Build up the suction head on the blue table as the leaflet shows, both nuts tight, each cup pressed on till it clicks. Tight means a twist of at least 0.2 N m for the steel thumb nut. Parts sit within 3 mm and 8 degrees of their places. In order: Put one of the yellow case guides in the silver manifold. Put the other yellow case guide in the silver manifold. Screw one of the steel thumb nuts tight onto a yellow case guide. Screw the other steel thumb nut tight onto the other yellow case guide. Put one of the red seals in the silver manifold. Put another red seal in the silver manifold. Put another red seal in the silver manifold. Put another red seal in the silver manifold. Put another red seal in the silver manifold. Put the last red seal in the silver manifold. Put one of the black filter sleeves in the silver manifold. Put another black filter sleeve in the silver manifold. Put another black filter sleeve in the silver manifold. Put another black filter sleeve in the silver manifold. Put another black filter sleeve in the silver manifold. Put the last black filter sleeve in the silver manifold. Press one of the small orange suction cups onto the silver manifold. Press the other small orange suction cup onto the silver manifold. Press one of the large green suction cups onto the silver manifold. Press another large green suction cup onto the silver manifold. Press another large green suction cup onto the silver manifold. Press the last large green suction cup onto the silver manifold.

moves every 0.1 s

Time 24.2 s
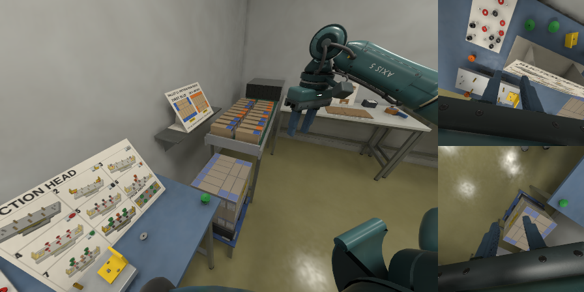C534 R558554345499600500406499467040e611528300 L357565288500600500526499597032e367531218 E480534

B511498458
B514496446
B516494437
B517494432
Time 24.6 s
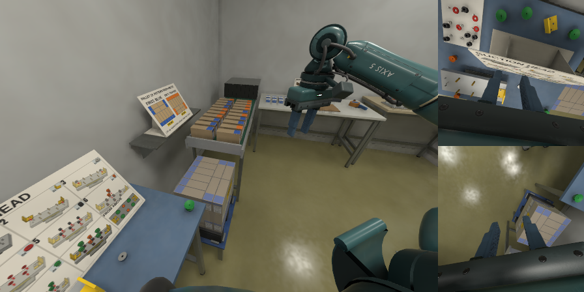C534 R558554345499600500406499467040e613528298 L358565288500600501526499597032e367531221 E480534

B517494430
B517495433
B515496440
B513496449
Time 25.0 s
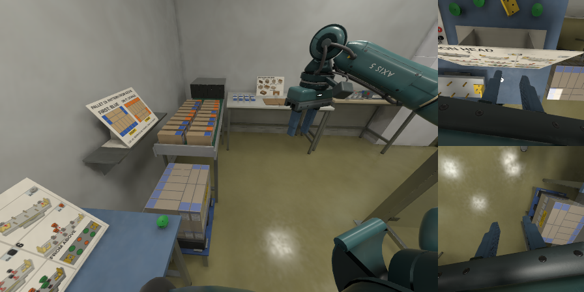C534 R558554345499600500406499467040e611528300 L357565288500600500526500597032e367531216 E480534

B510497461
B506498476
B502499491
hold
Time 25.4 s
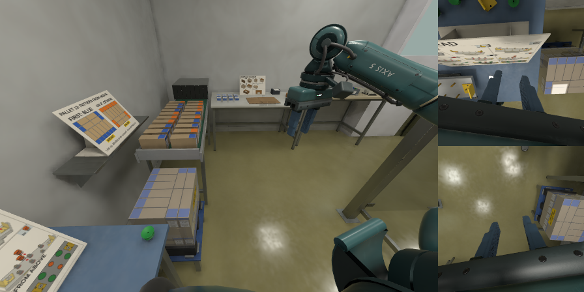C534 R558554345499600500406499467040e611528300 L357565288500600500526500597032e367531216 E480534

hold
hold
hold
E502500
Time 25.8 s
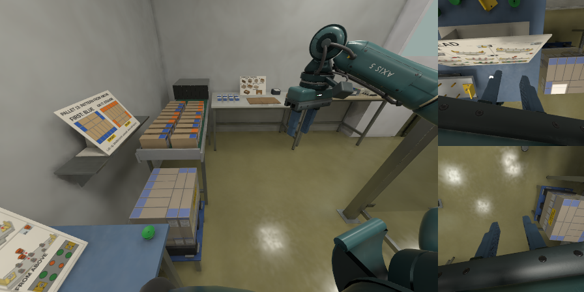C534 R558554345499600500406499467040e611528300 L357565288500600501526499597032e367531216 E480534

E516501
E542502
E574503
E605505
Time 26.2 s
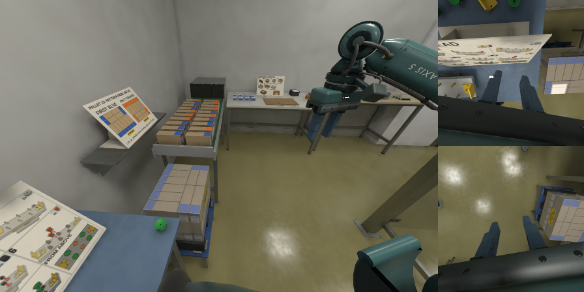C535 R575554335499600500402499481040e620527283 L368565308500600501540499592032e367531236 E488535

E630506
E646507
E654507
E651506
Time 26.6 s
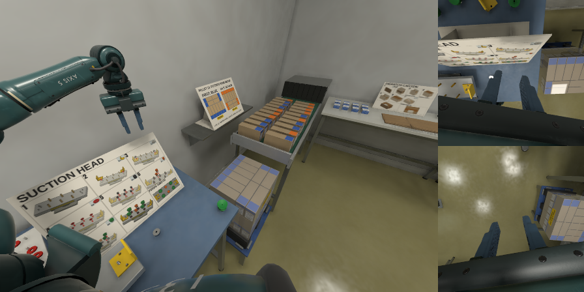C536 R618553284499600501405499532040e632527216 L425565363501600500580499560032e389531301 E518536

E639506
E618505
E589504
E555502
